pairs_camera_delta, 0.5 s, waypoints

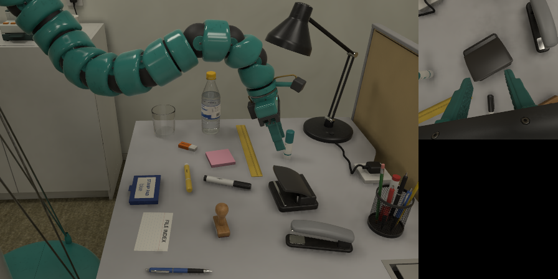R 173 -1 913, 37 83 42, -16 50 -85, 48. Camera 1396, 1 -86 -51

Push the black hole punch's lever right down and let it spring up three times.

position x=-29 y=-27 z=-11 rotation rx=+0.4 ry=-0.2 rz=+0.5 grip=+62
